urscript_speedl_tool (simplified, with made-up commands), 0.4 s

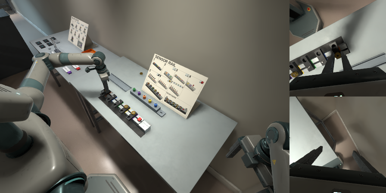R 328 569 166, 0 100 0, 7 0 -100, 128. L -291 737 798, -1 100 0, -45 0 89, 26. Base. Camera 814, -1 71 70, 100 1 0

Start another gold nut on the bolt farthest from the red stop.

right: speedl(in_tool([0.000, 0.000, 0.000, 0.00, 0.00, 0.00]), a=5)
right: rq_move(0)
left: speedl(in_tool([0.000, -0.001, 0.001, 0.00, -0.01, -0.36]), a=5)
left: rq_move(173)
set_base([0.000, 0.000, 0.000])
